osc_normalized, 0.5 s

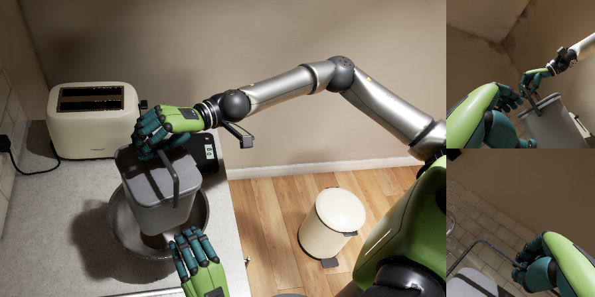R 594 256 372, 31 76 -57, 21 53 82, 2, tips 16 38 124, 21 55 126, 4 55 125, -13 56 121, -28 58 110. L 411 321 292, 82 -42 -40, -36 19 -91, 63, tips 15 -8 124, 21 -86 125, 4 -86 125, -12 -86 121, -27 -87 110. Camera 251 569 964, 30 -56 -77, -81 -58 11

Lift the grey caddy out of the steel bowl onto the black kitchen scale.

[0.000, 0.000, 0.000, 0.000, 0.000, 0.000, 0.99, 0.000, 0.000, 0.000, 0.000, 0.000, 0.000, 0.000, 0.000, 0.000, 0.000, 0.000, 0.000, 0.000, 0.000, 0.000, 0.000, 0.000, 0.000, 0.000, 0.000, 0.000, -0.31, 0.000, 0.000, 0.000, 0.000, 0.000, 0.000, 0.000, 0.000, 0.000, 0.000, 0.000, 0.000, 0.000, 0.000, 0.000]
